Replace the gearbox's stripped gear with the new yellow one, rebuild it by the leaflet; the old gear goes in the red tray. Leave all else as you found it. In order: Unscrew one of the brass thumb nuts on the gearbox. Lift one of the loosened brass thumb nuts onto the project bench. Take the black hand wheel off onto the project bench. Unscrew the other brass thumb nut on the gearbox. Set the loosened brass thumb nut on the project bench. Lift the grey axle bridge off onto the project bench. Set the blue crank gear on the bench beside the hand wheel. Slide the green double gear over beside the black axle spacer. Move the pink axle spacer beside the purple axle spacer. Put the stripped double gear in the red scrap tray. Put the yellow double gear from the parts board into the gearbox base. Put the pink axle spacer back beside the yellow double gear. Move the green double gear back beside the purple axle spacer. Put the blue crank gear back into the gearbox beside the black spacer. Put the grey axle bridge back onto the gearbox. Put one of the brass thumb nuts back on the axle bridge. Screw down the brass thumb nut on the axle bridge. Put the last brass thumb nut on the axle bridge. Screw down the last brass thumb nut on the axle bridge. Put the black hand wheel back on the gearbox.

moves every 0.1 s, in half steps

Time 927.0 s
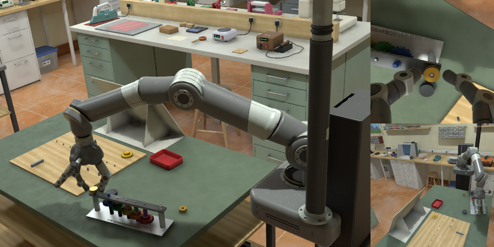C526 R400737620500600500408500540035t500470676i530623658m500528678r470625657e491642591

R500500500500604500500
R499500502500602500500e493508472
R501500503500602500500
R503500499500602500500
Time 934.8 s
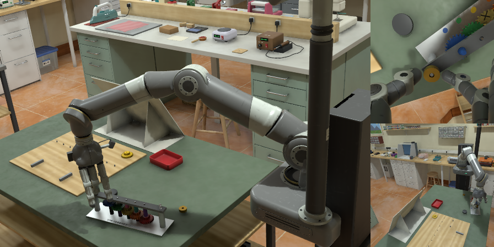C526 R401737619500600500532500405034t500470675i530605672m500527678r470603673e494642602

R500500500500602500500i500511492r500516489
R500500500500604500500i500512490r500514489
R500500500500604500500i500509492r500511492
R499500502500602500500i500507494
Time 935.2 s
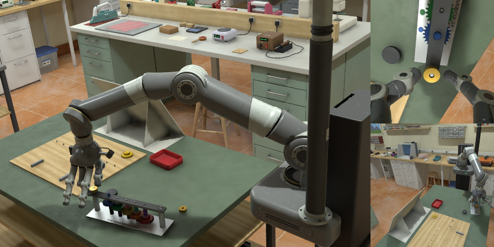C526 R400737619500600500454500411035t500470676i530620660m500529678r470621660e493642598

R499500502500602500500r500503497
R500500500500604500500r500501499
R500498500500604500500i500501499
R500498500500602500500
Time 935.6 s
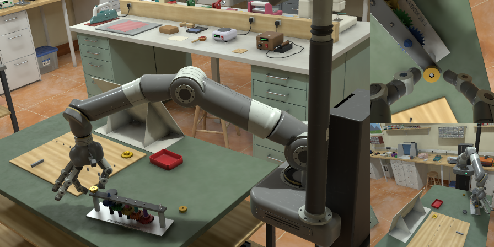C526 R400737619500600500404500472035t500470676i530624657m500529678r470625657e492642594

R501500503500602500500e493502472
R501500503500602500500
R500500500502602501500
R500500500500602500500
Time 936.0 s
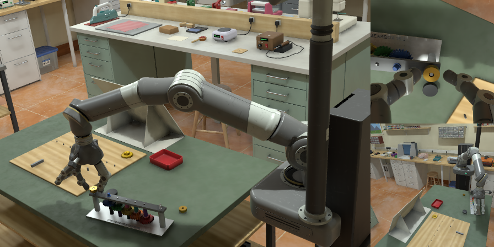C526 R400737620500600500413500549035t500470676i530625657m500529678r470625657e490643589

R502500501500602500500
R502500501500602500500
R502500501499602502500
R500500500500604500500
